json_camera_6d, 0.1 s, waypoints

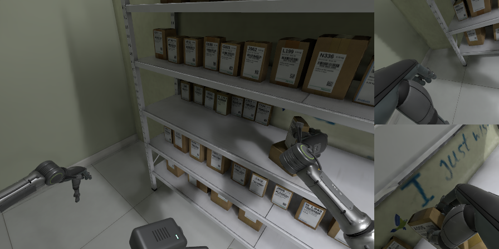R 465 28 787, 7 -28 96, 100 2 -7, 27, tips 18 31 148, 25 77 149, 5 77 149, -15 76 145, -33 76 130. L -518 314 964, 2 85 52, 4 52 -85, 114, tips 18 13 147, 25 -124 148, 5 -124 149, -15 -125 145, -33 -123 122. Camera 1515, -2 -85 -52
{"right": {"position": [0.465, 0.028, 0.787], "rotation": [0.001, -0.958, -0.285, 0.997, 0.022, -0.070], "gripper": 0.027, "thumb": [0.018, 0.031, 0.148], "index": [0.025, 0.077, 0.149], "middle": [0.005, 0.077, 0.149], "ring": [-0.015, 0.076, 0.145], "little": [-0.033, 0.076, 0.130]}, "left": {"position": [-0.518, 0.314, 0.964], "rotation": [0.999, -0.036, 0.027, 0.041, 0.520, -0.853], "gripper": 0.114, "thumb": [0.018, 0.013, 0.147], "index": [0.025, -0.124, 0.148], "middle": [0.005, -0.124, 0.149], "ring": [-0.015, -0.125, 0.145], "little": [-0.033, -0.123, 0.122]}}

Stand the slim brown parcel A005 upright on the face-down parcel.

{"right": {"position": [0.465, 0.032, 0.790], "rotation": [-0.003, -0.958, -0.287, 0.998, 0.014, -0.056], "gripper": 0.013, "thumb": [0.017, 0.050, 0.143], "index": [0.024, 0.066, 0.146], "middle": [0.005, 0.072, 0.147], "ring": [-0.014, 0.073, 0.144], "little": [-0.033, 0.075, 0.130]}, "left": {"position": [-0.518, 0.315, 0.964], "rotation": [0.999, -0.036, 0.027, 0.041, 0.521, -0.853], "gripper": 0.114, "thumb": [0.018, 0.013, 0.147], "index": [0.025, -0.124, 0.148], "middle": [0.005, -0.124, 0.149], "ring": [-0.015, -0.125, 0.145], "little": [-0.033, -0.123, 0.122]}}
